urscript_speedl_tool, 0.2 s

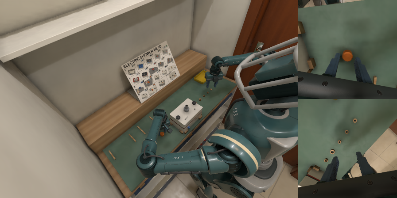R 372 793 804, 0 100 0, 100 0 3, 45. L -23 887 494, 0 100 0, -92 0 -39, 36. Base. Camera 936, -9 74 67, 99 13 0

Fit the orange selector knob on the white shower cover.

speedl(in_tool([0.002, -0.001, -0.001, 0.00, 0.00, 0.00]), a=5) # right
rq_move(151) # right
speedl(in_tool([0.000, 0.000, 0.000, 0.00, 0.00, 0.00]), a=5) # left
rq_move(171) # left
set_base([0.000, 0.000, 0.00])
